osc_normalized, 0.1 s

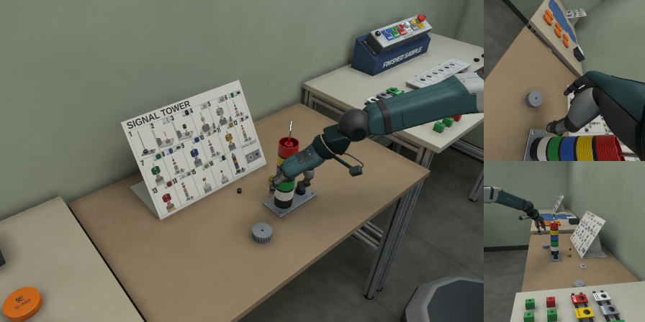R 774 136 163, 20 -17 -96, 89 45 10, 47, tips 15 4 124, 15 89 125, 6 43 74. Base. Camera 750 901 827, 15 -78 -61, -98 -19 1

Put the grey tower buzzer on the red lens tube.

[0.029, 0.039, -0.067, -0.062, -0.016, 0.093, 0.03, 0.000, 0.000, 0.000, 0.000, 0.000, 0.000, 0.000, 0.000, 0.000, 0.000, 0.000, 0.000]
